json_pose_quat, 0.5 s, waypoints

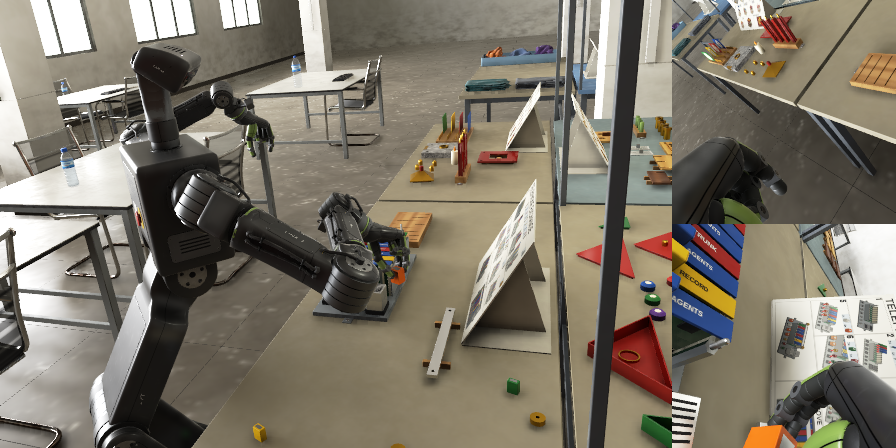R 466 -198 136, 15 -38 -91, 96 26 5, 18, tips 15 29 124, 23 62 126, 6 63 125, -10 43 55, -22 42 51. L 379 450 336, 0 -1 -100, -94 -34 0, 35, tips 15 -12 124, 15 -81 126, 6 -43 74, -10 -41 66, -22 -39 59. Base. Camera -168 -1277 756, 38 85 -36, 89 -44 -10
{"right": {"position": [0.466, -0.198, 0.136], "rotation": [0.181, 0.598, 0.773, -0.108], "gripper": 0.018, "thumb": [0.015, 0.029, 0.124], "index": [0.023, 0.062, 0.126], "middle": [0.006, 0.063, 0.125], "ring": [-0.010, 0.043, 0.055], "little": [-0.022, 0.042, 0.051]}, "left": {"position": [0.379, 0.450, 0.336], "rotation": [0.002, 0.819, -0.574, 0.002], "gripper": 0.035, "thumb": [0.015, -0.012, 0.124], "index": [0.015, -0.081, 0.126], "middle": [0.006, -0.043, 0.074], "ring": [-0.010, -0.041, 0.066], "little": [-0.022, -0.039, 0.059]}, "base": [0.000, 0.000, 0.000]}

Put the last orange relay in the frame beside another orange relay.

{"right": {"position": [0.375, -0.078, 0.176], "rotation": [0.232, 0.497, 0.833, -0.075], "gripper": 0.004, "thumb": [0.018, 0.053, 0.115], "index": [0.021, 0.048, 0.121], "middle": [0.005, 0.052, 0.120], "ring": [-0.010, 0.044, 0.055], "little": [-0.021, 0.042, 0.051]}, "left": {"position": [0.379, 0.450, 0.335], "little": [-0.021, -0.038, 0.059]}}
